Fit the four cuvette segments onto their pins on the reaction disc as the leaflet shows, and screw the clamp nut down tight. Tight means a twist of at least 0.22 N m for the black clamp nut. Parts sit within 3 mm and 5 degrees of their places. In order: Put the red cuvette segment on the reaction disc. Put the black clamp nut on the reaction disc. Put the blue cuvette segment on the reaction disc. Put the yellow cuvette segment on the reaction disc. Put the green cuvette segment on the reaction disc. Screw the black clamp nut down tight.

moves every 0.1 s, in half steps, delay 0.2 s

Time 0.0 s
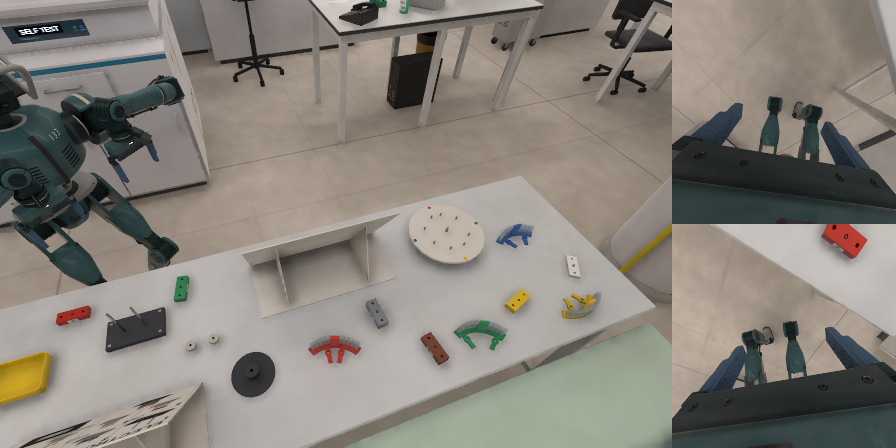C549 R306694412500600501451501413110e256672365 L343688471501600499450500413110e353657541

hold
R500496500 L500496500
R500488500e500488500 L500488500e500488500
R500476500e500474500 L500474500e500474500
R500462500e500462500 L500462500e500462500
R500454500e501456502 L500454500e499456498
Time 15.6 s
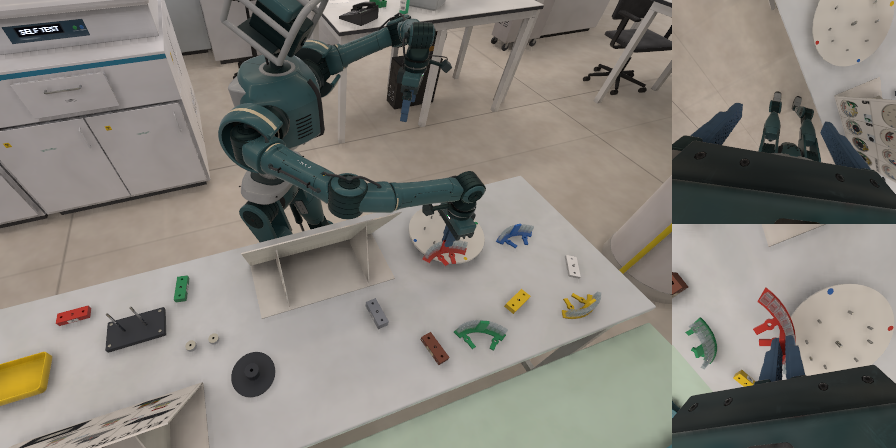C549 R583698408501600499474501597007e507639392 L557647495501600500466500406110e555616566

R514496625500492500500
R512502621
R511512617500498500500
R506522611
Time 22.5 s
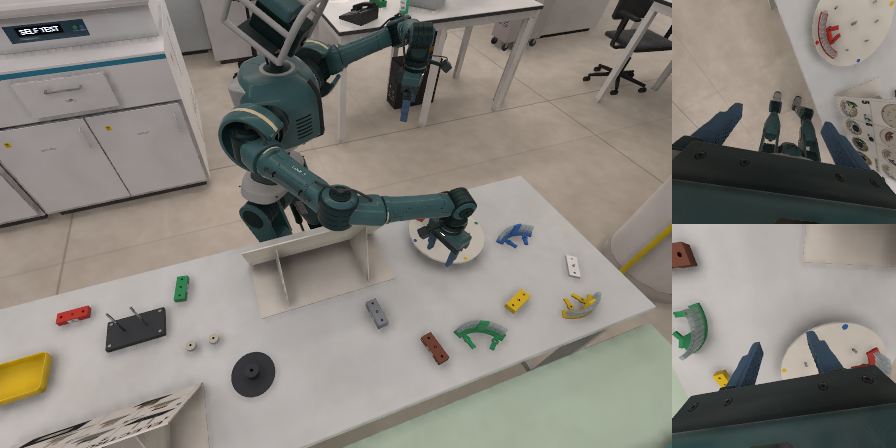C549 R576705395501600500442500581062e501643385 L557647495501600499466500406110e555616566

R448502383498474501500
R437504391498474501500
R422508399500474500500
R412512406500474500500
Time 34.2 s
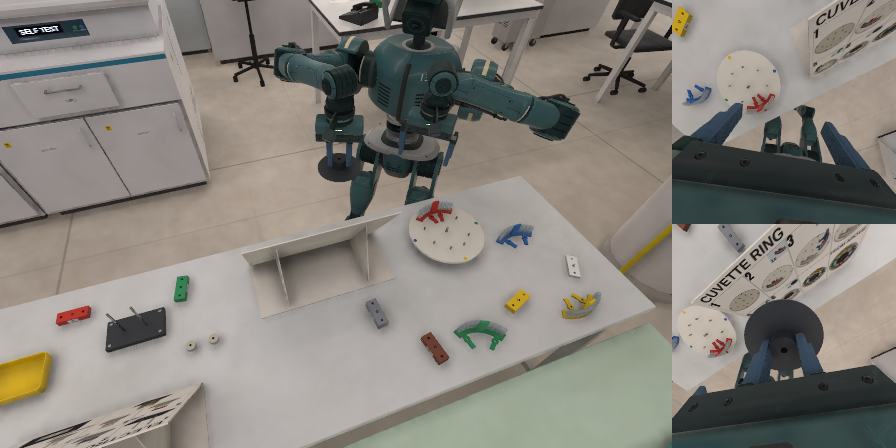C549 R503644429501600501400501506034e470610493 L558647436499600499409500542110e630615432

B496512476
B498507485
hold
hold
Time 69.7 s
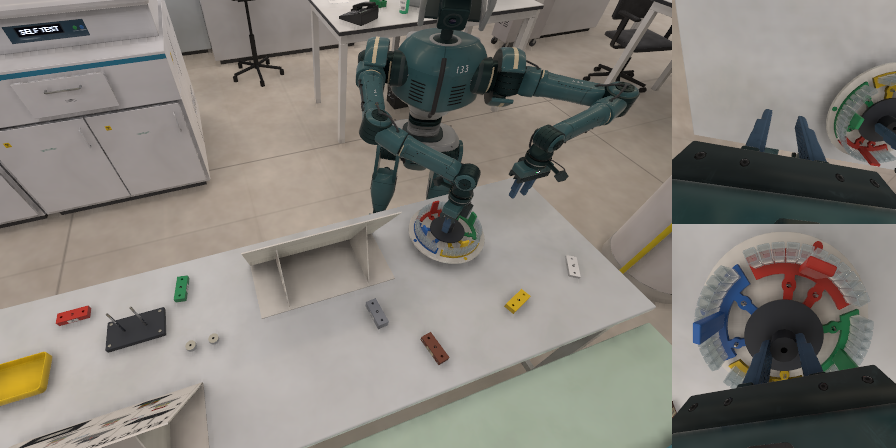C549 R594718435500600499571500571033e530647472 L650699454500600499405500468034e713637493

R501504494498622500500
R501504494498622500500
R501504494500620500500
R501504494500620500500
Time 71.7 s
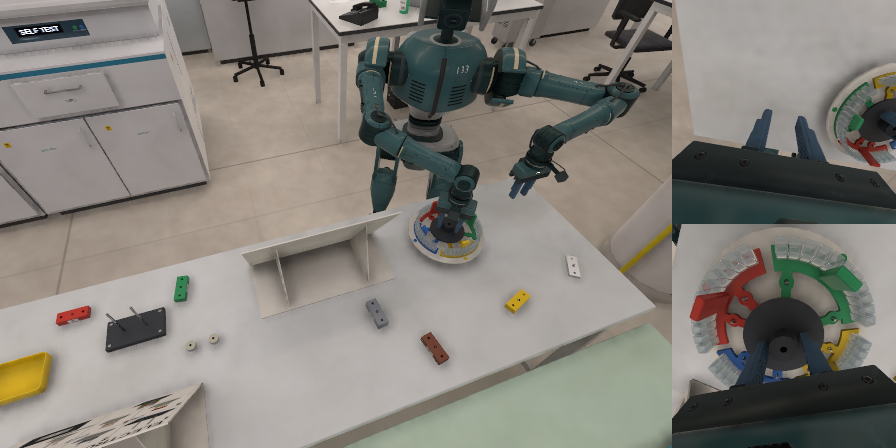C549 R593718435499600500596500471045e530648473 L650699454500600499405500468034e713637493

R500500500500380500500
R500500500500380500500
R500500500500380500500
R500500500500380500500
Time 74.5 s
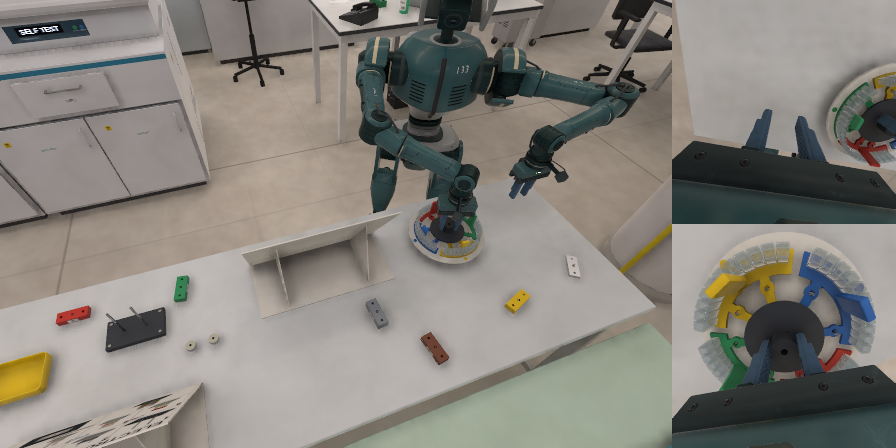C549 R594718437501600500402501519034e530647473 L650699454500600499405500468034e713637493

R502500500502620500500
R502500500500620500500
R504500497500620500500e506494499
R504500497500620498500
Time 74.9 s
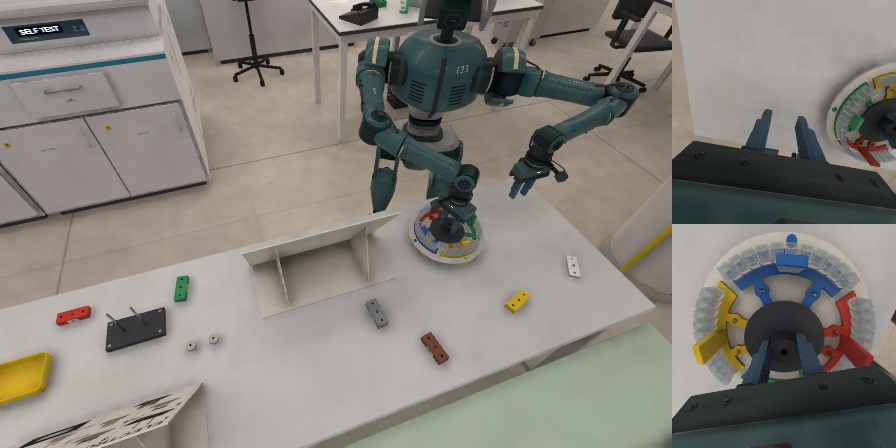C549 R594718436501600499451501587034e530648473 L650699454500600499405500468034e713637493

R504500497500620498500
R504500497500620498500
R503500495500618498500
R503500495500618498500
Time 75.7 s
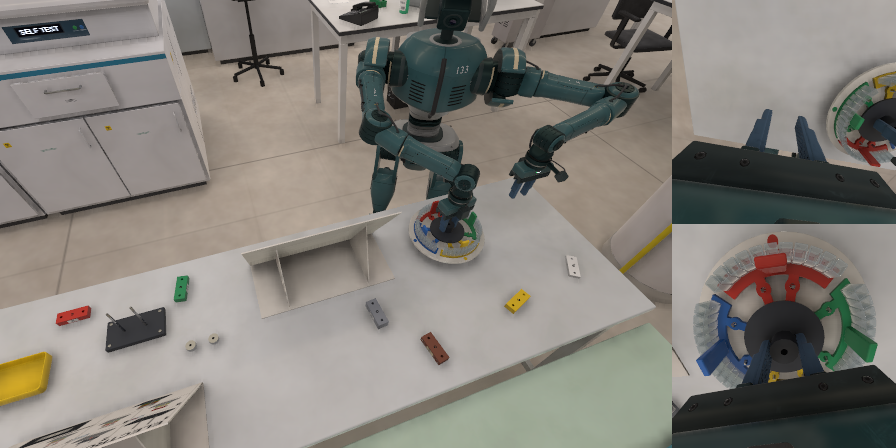C549 R593719436499600499594501534034e530647473 L650699454500600499405500468034e713637493

R501500496500620500500
R499500494500620500500
R499500494498620500500
R497500495498620500500
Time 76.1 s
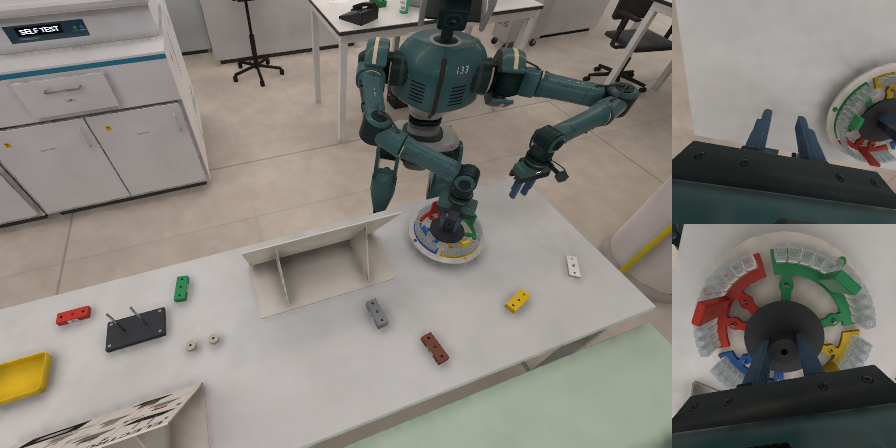C549 R593719436499600500586501450034e530648473 L650699454500600499405500468034e713637493

R497500495500612500500
R495500495500572500500
R495500495500528500500
hold
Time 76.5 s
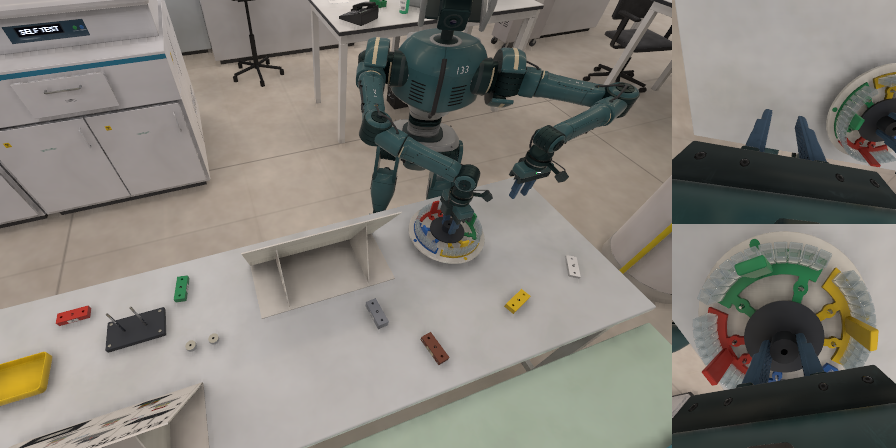C549 R593719437500600501519501402034e530648473 L650699454500600499405500468034e713637493

hold
R500500500
hold
hold
hold
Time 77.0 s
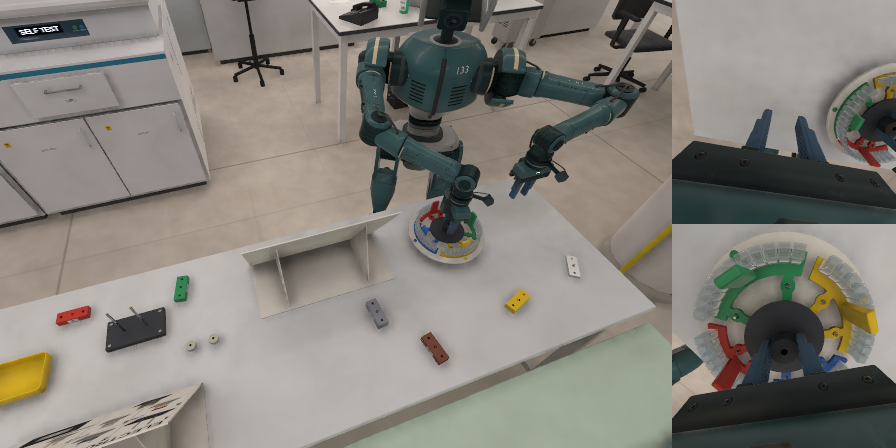C549 R593719437500600501506501400034e530648473 L650699454500600499405500468034e713637493

R498500500500500500514
R498500500500500500511
R500500500
hold
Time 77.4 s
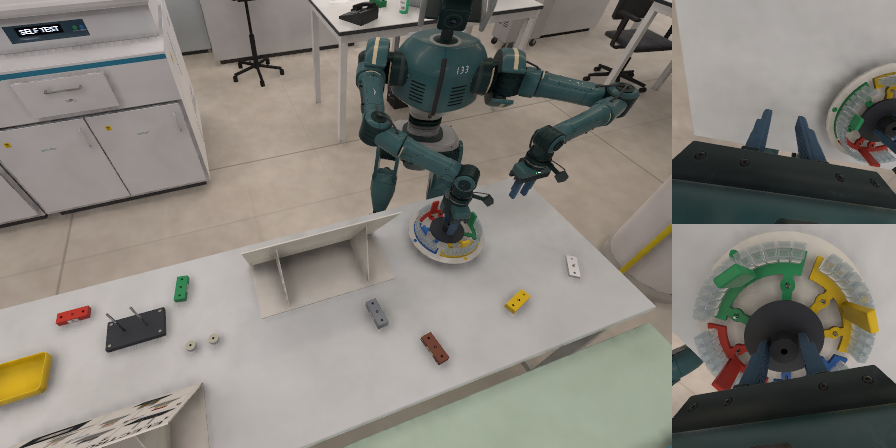C549 R593719437500600501506501400044e530648473 L650699454500600499405500468034e713637493

R502500500500496500500
R500500498500460500500
R497500496500414500500
R497498496498388500500
R500498500498382500500
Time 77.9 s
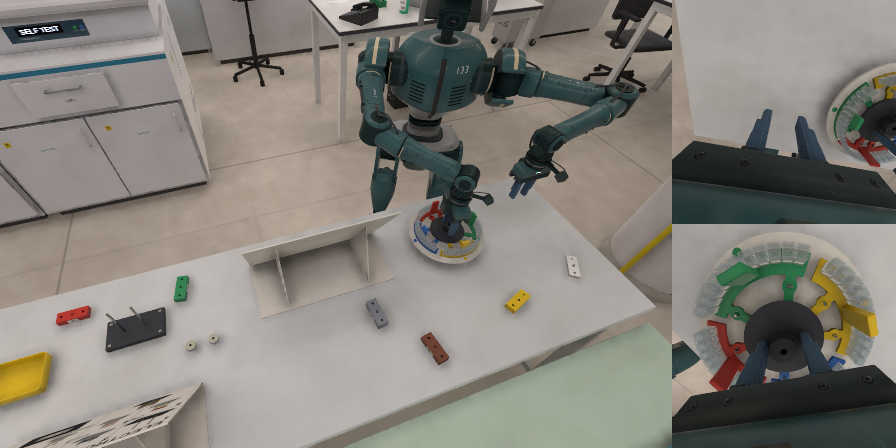C549 R593719436500600501517501402045e530648473 L650699454500600499405500468034e713637493

R500500500500380500500
R500502500500380500500
R500502500500380500500
R500500500500380500500
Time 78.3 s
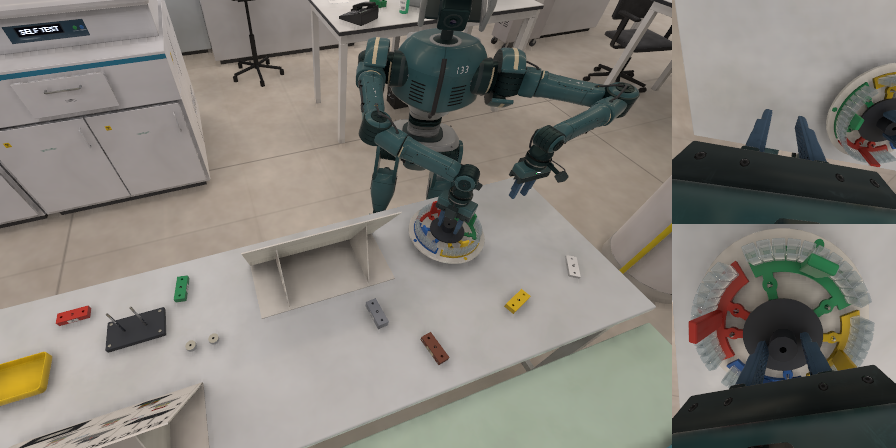C549 R593718435499600500585501447045e530648473 L650699454500600499405500468034e713637493

R500500500500382500500
R500500500500382500500
R500500500500380500500
R500500500500380500500
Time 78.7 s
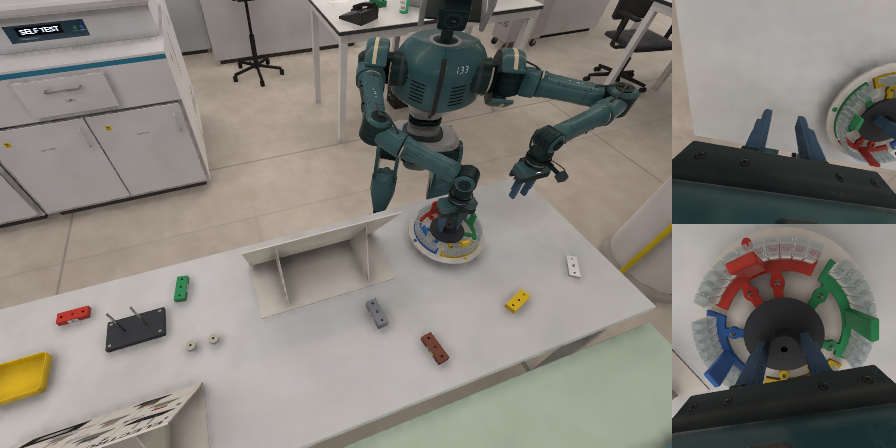C549 R593719435500600499595501531045e530648473 L650699454500600499405500468034e713637493

R500500502500380500500
R500498500500380500500
R500498500500382500500
R500500498500380500500
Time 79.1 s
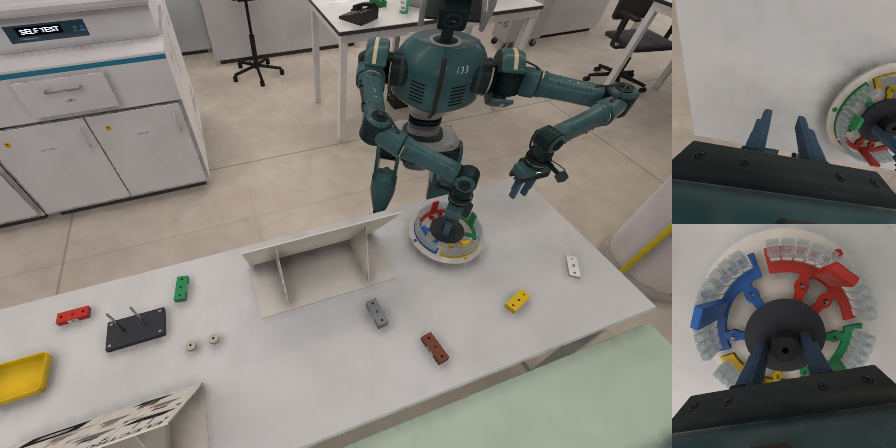C549 R594719435500600499537501593045e530648473 L650699454500600499405500468034e713637493

R500502500500380500500
R500502498500380500500
R500500500500380500500
R500500500500382500500
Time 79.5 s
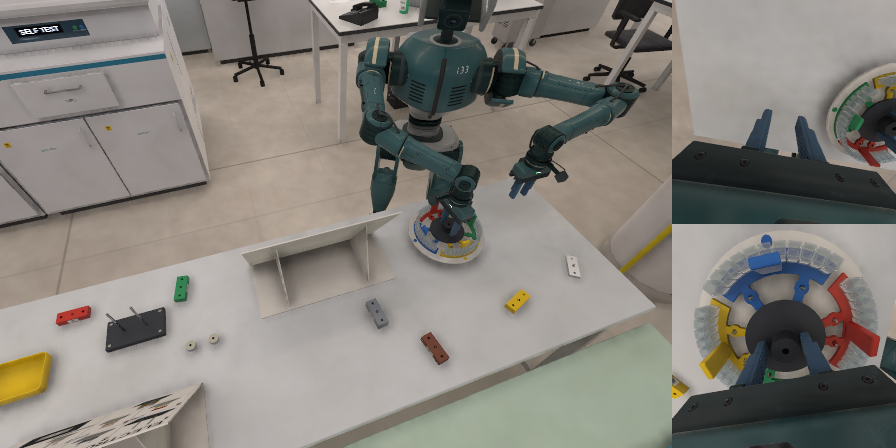C549 R595719436501600500453501588045e530647472 L650699454500600499405500468034e713637493

R500500500500382500500
R498500500500380500500
R498500500500380500500
R500500500500384500460
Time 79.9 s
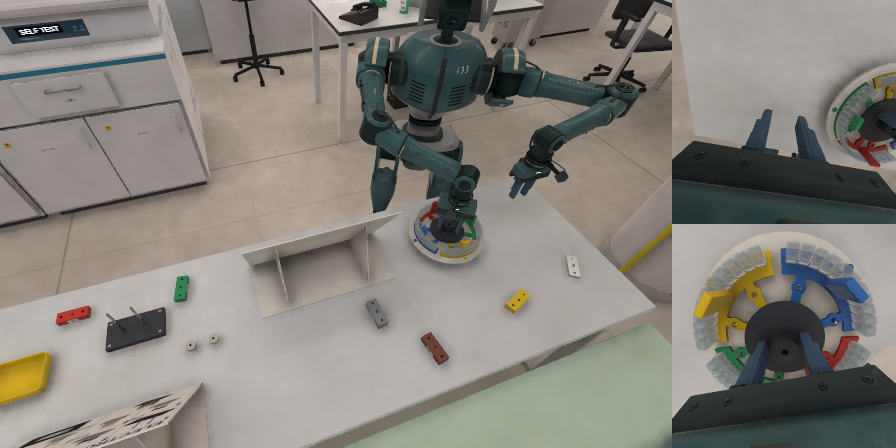C549 R594719436501600500402501521045e530647472 L650699454500600499405500468034e713637493

R502500500500420500460
R502498500500466500460
hold
R498498498500502500500
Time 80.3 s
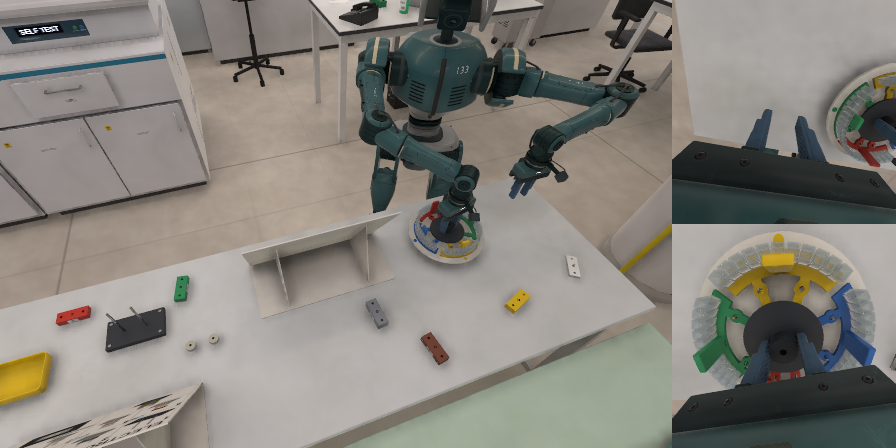C549 R594719437501600501415501447034e530647472 L650699454500600500405500468034e713637493

R498498498500540500500
R498498498500586500500
R498498498500614500500
R498498498500620500500
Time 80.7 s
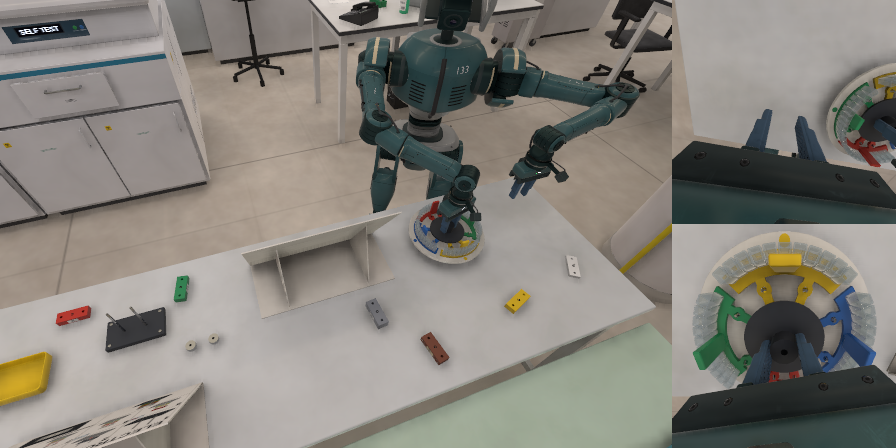C549 R594719437501600501412501453033e530647472 L650699454500600500405500468034e713637493

R500498498500620500500
R500498498500620500500
R500498498500620500500
R502498498500620500500
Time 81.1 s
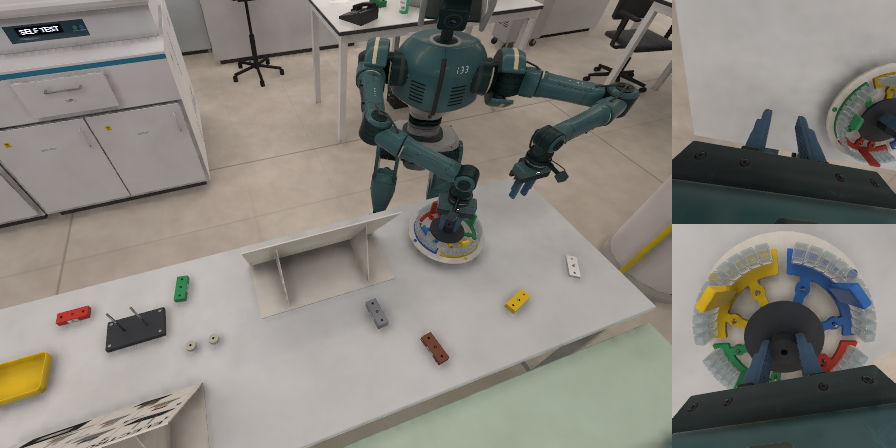C549 R594719436501600500406501535033e530648473 L650699454500600499405500468034e713637493

R502500498500620500500
R502500498500620500500
R502500498500620500500
R503500495500620498500
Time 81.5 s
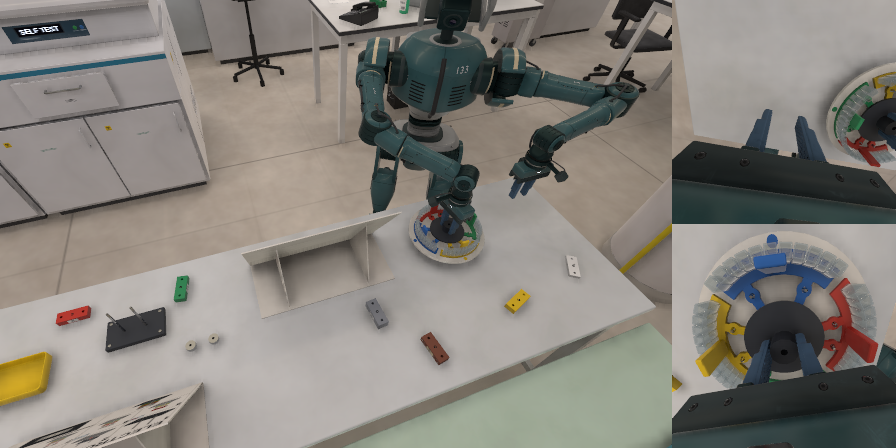C549 R594719436501600499467501594033e530648473 L650699454500600499405500468034e713637493

R503500495500618498500
R503500495500620498500e500494500
R503500495500620498500
R501500494500620498500
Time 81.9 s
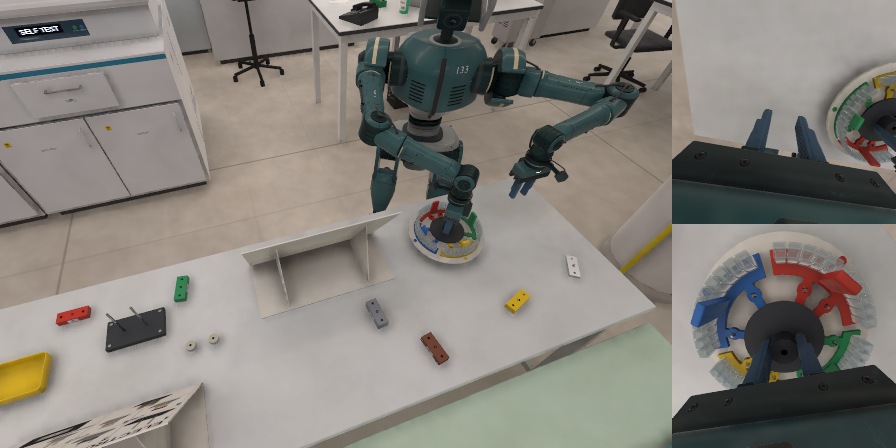C549 R594719436500600499550501586033e530648473 L650699454500600499405500468034e713637493

R501500494500620500500
R500500492500620500500
R498500492498620500500
R498500492498620500500
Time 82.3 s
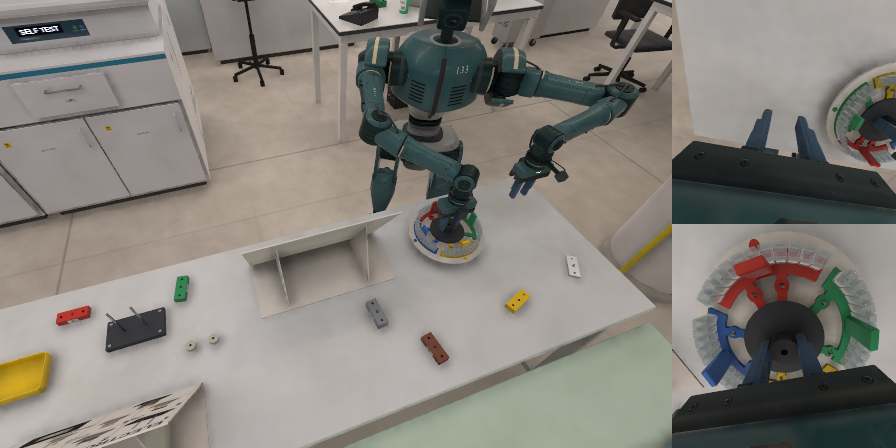C549 R593719436499600500599501517033e530648473 L650699454500600499405500468034e713637493

R498500492498622500500
R496500493498620500500
R496500493498620500500
R496500493500618500514
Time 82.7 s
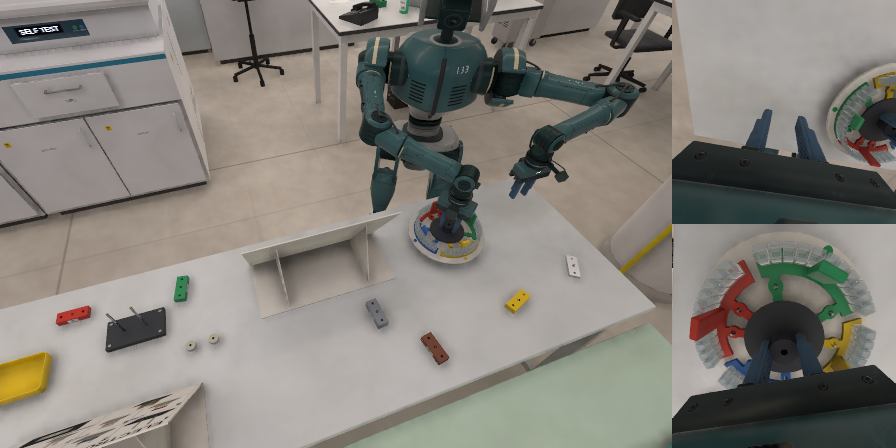C549 R593719436499600501576501435033e530648473 L650699454500600499405500468034e713637493

R496500493500582500512
R497500495500534502500
hold
R502500502500496500500
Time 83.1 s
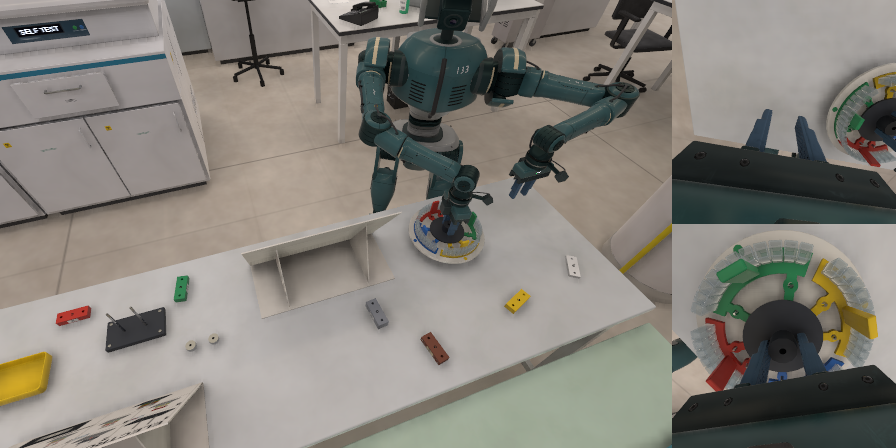C549 R593719436500600501510501400042e530649473 L650699454500600499405500468034e713637493

R500500500500464500500
R498502500500422500500
R500502502500398500500
R500500502500392500500
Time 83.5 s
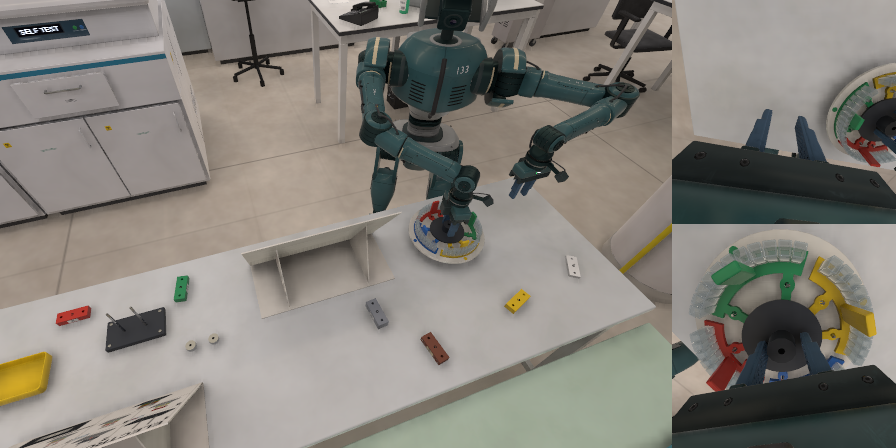C549 R593719436499600501516501401045e530649473 L650699454500600499405500468034e713637493

R500498500500390500500
R500498500500390498500
R500500500500390498500
R500500500500392500500
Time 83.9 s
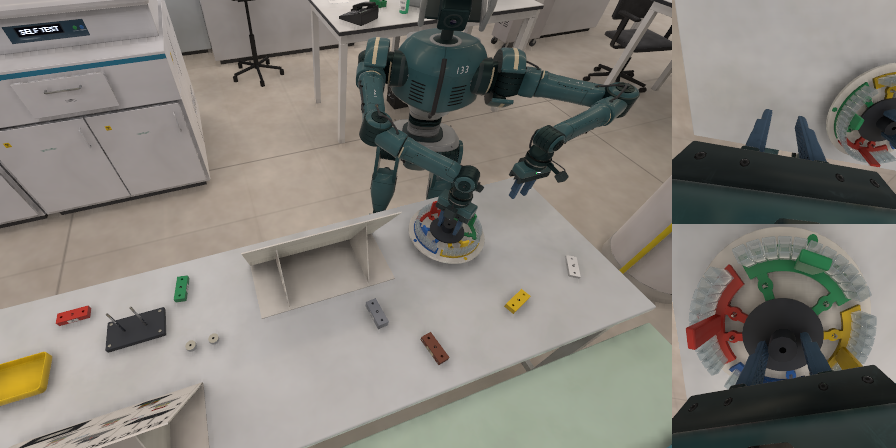C549 R593719435499600500580501441045e530648473 L650699454500600499405500468034e713637493

R500500500500392500500
R500500500500390500500
R498500500498390500500
R500500500498390500500
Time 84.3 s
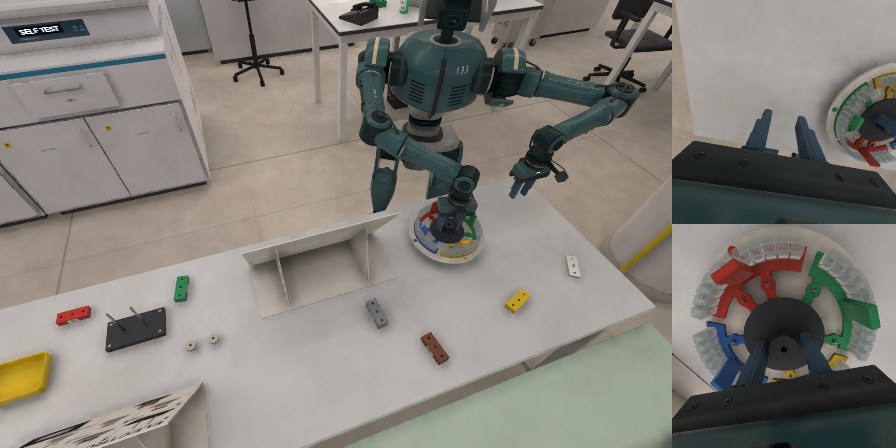C549 R593719435499600500599501516045e530648473 L650699454500600499405500468034e713637493

R500500500500392500500
R502500500500392500500
R500500500500390500500
R500500502500390500500
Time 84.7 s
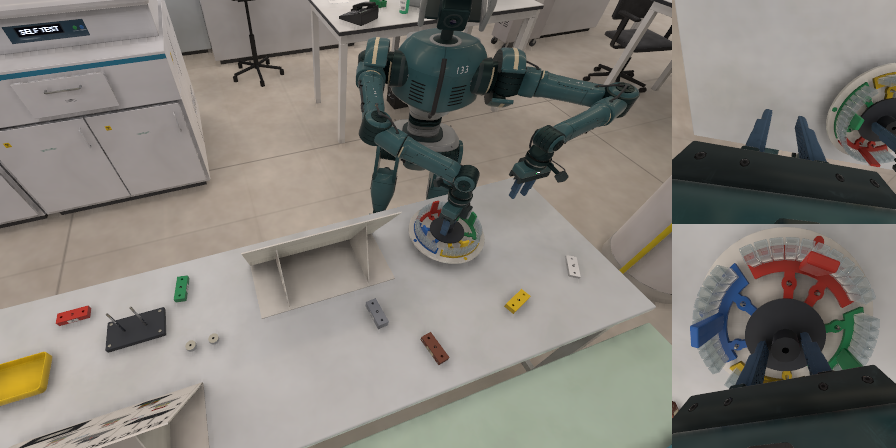C549 R594719435500600499557501582045e530648473 L650699454500600499405500468034e713637493

R500500502500392500500
R500500500500392500500
R500498500500390500500
R502498498500390500500
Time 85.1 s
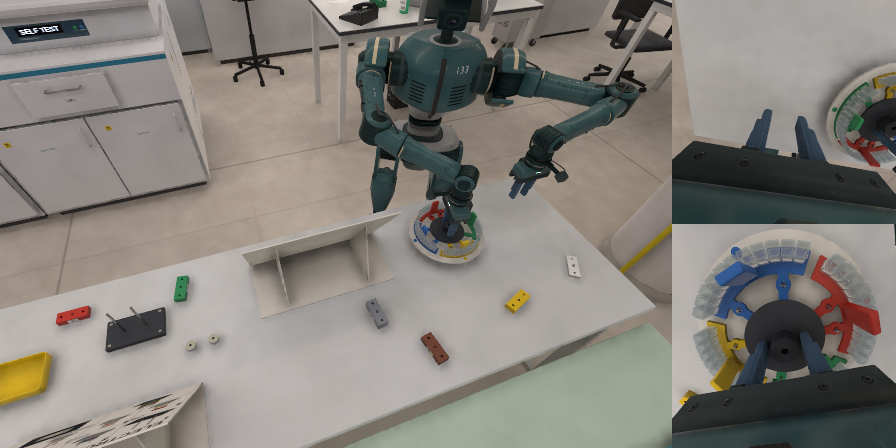C549 R595719436501600499482501598045e530648473 L650699454500600499405500468034e713637493

R502500500500390500500
R500500500500394500460
R500500500500426500460
R500500500500468500461
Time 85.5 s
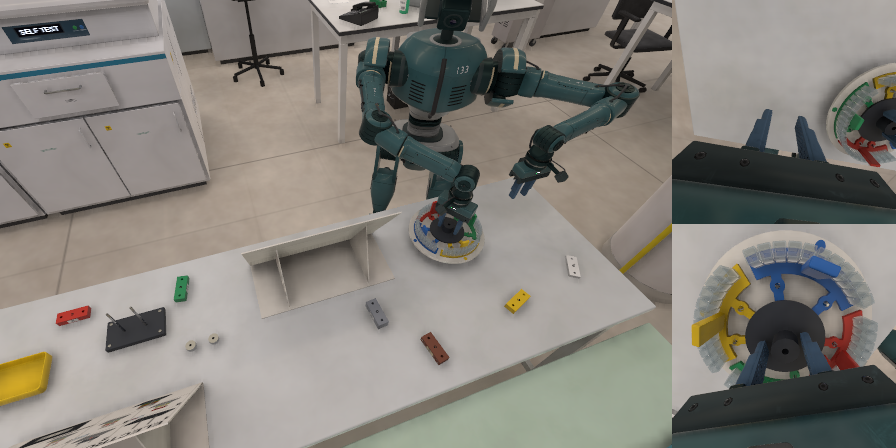C549 R595719436501600500417501555045e530648473 L650699454500600499405500468034e713637493

hold
hold
hold
R500500498500548500500
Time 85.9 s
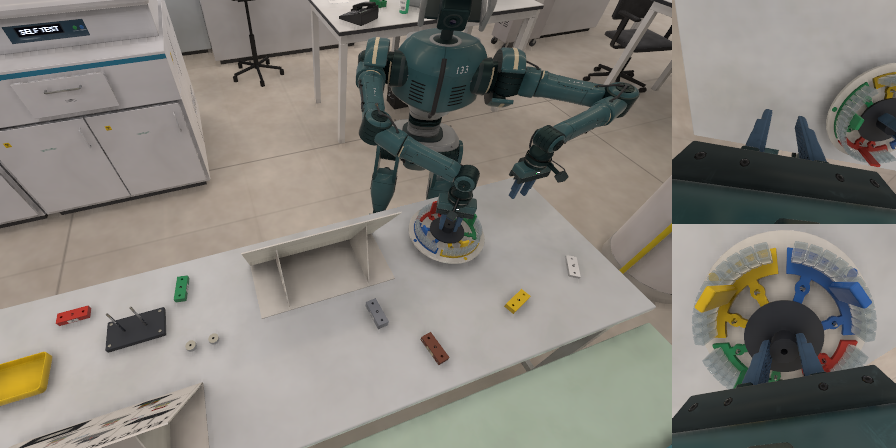C549 R594719437501600501403501525034e530647473 L650699454500600499405500468034e713637493

R500500498500594500500
R502500498500614500500
R502500498500614500500
R502500498500614500500
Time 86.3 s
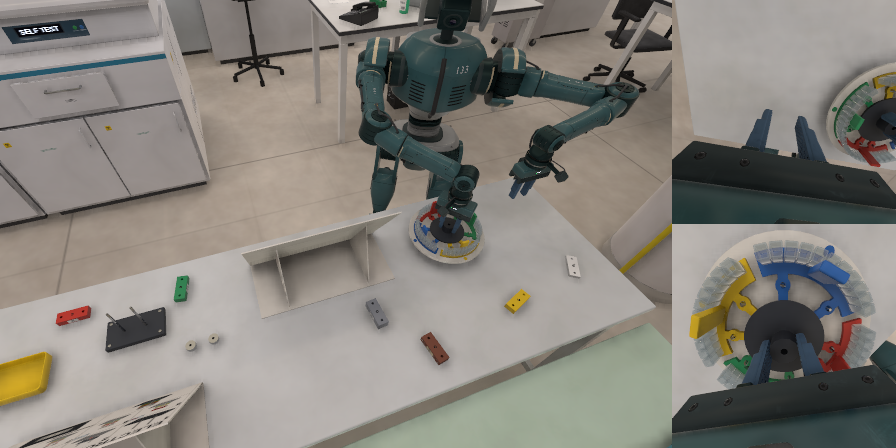C549 R594719436501600500422501563034e530648473 L650699454500600499405500468034e713637493

R502500498500616500500
R502500498500616500500
R501500496500616500500
R501500496500616500500
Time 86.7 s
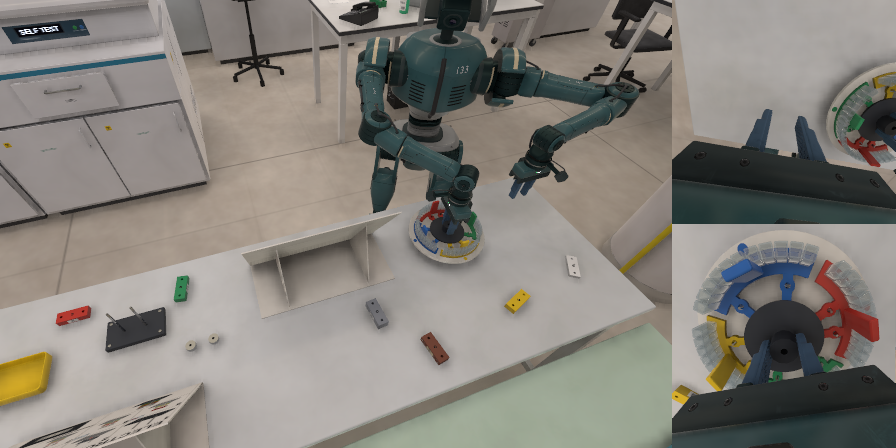C549 R594719436501600499494501600034e530648473 L650699454500600499405500468034e713637493

R501500496500616500500
R501500494500616500500
R501500494500616500500
R501500494500616500500e504496499
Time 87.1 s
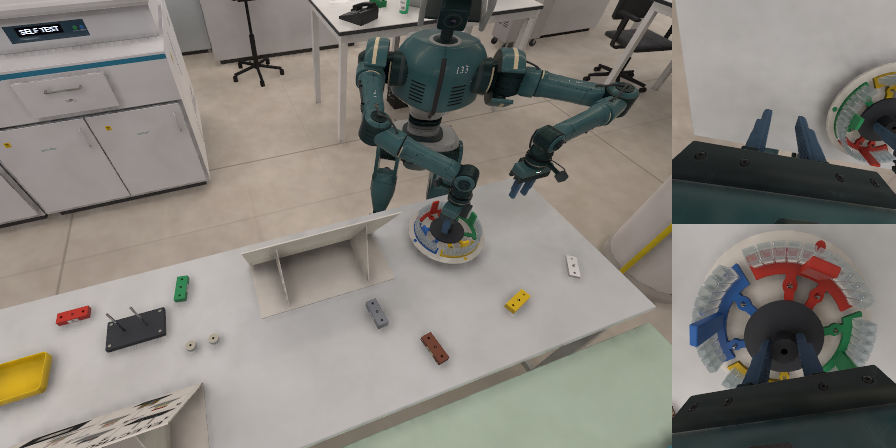C549 R594719435500600499570501572034e530648473 L650699454500600499405500468034e713637493

R501500494500616500500
R501500494500616500500
R499500494500610500500
R499500494500584500500
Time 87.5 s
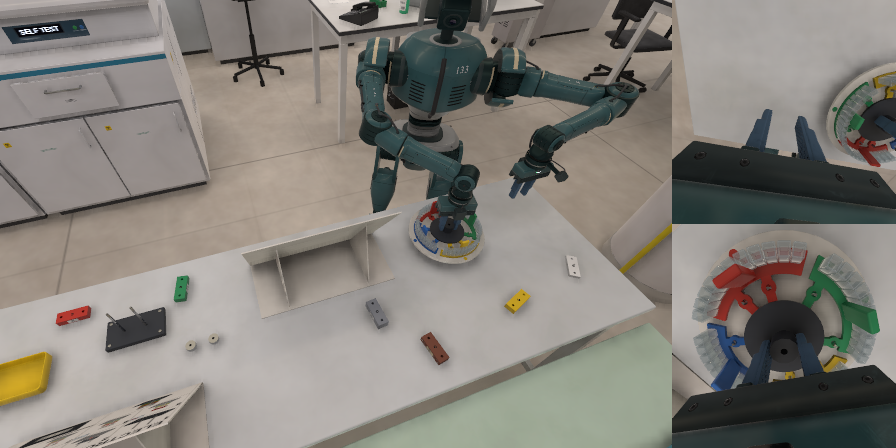C549 R593719436499600500600501496034e530648473 L650699454500600499405500468034e713637493

R499500494500556500500
R499500494500542500500
R499502494500538500500
R499502494500538500500
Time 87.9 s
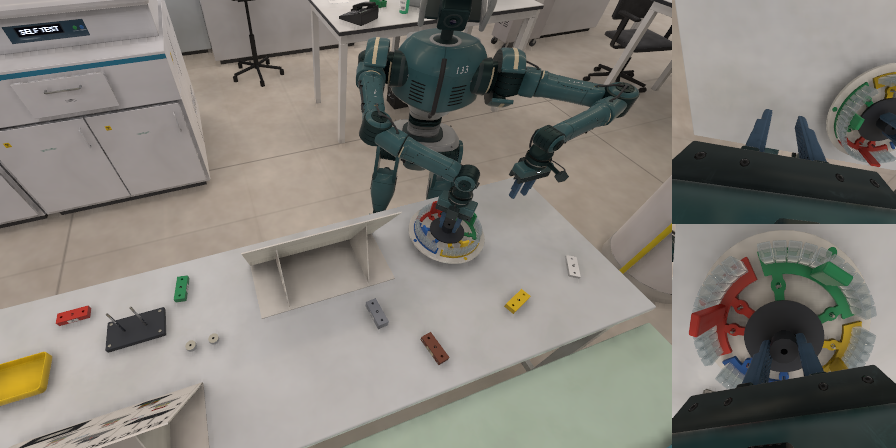C549 R593719436499600500584501445034e530648473 L650699454500600499405500468034e713637493

R499502494500538500500
R499500494500538500500
R497500495500538500500
R497500495500540500500
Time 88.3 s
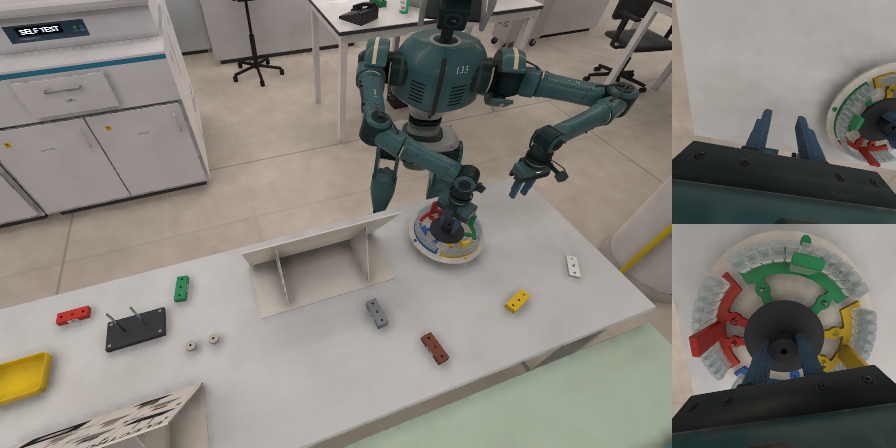C549 R593719436499600501566501425034e530649473 L650699454500600499405500468034e713637493

R497502496498538500500
R499502496498528500500
R502502498500520500500
R502502498500518500500
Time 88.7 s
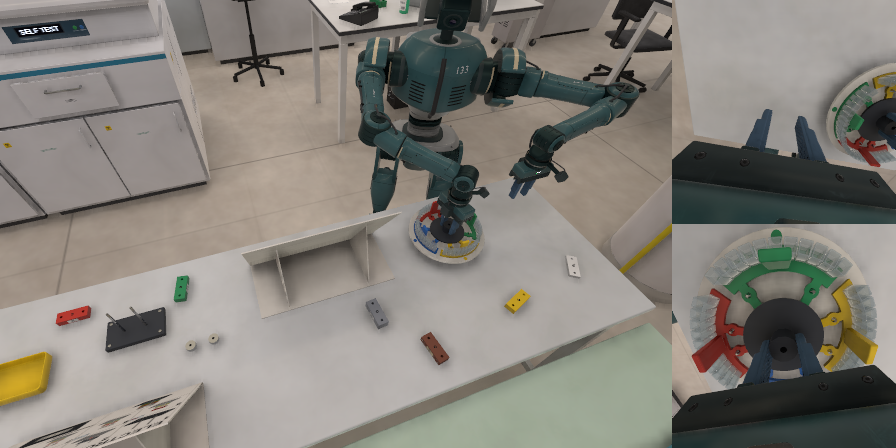C549 R592719436500600501546501411033e530649473 L650699454500600499405500468034e713637493

R500500500500496500500
hold
hold
hold
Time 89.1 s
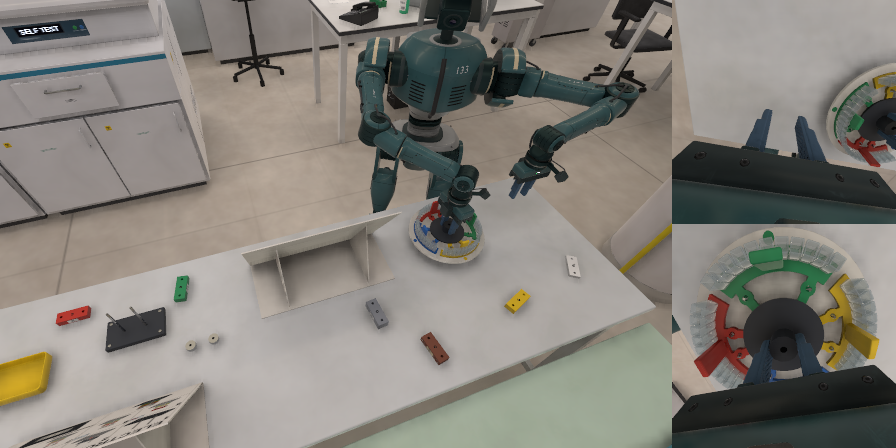C549 R592719436500600501543501410033e530649473 L650699454500600499405500468034e713637493

hold
R500500500500496500523
hold
hold
hold
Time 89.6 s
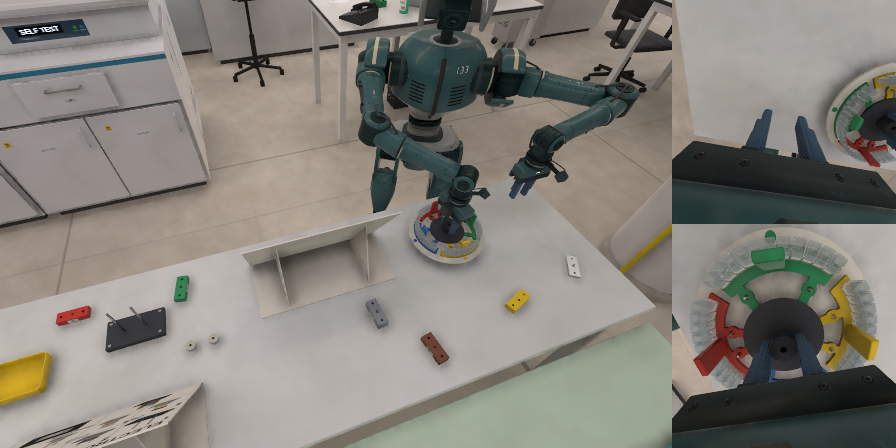C549 R592719436500600500543501410038e530649473 L650699454500600499405500468034e713637493

hold
hold
R498488500
R491460504
R480428512
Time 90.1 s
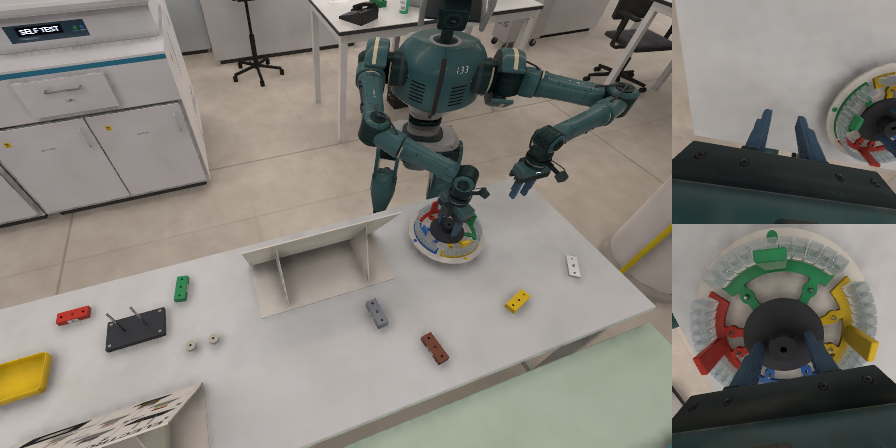C549 R592719436500600500544501410056e530649473 L650699454500600499405500468034e713637493

R465404521
R451394530500500500514
R442392538
R441402540
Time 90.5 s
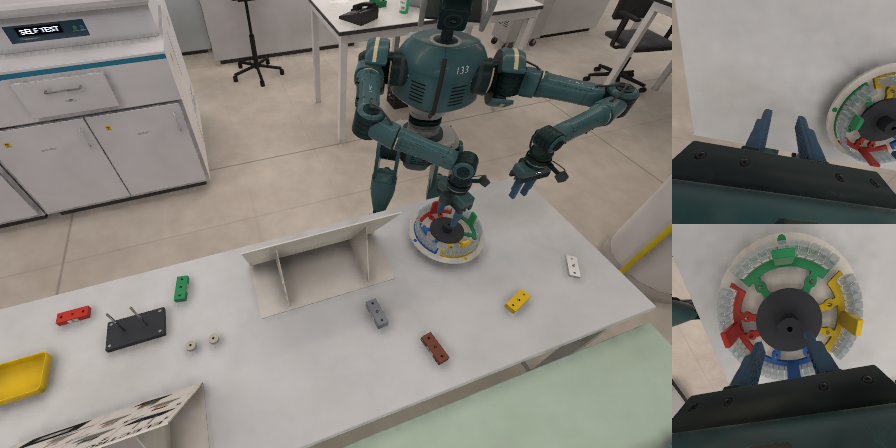C549 R588706439500600500544500410056e523641472 L650699454500600500405500468034e713637493

R450422536
R465448527
R482474514
hold
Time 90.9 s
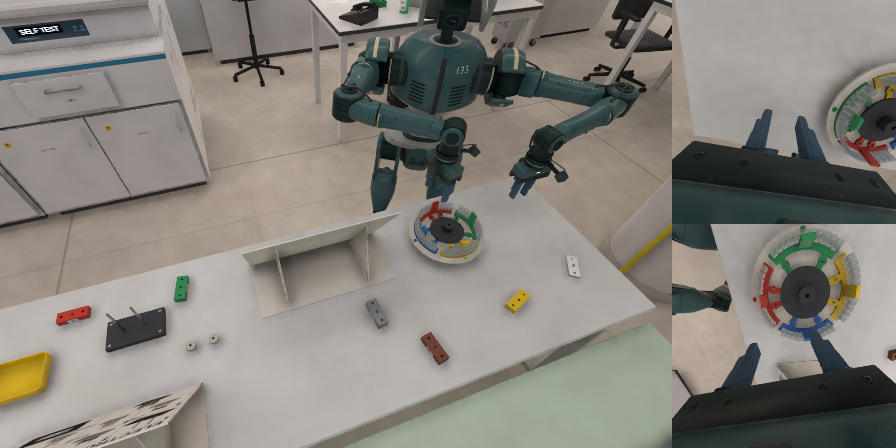C549 R577685446500600499544500410070e508630476 L650699454500600500405500468034e713637493

hold
R500502502
hold
hold
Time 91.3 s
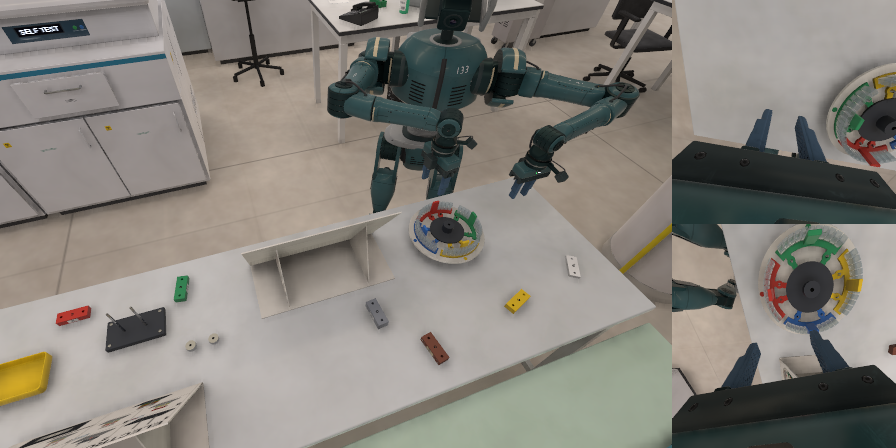C549 R575682448500600500544500410070e506628477 L650699454500600500405500468034e713637493

hold
hold
hold
hold
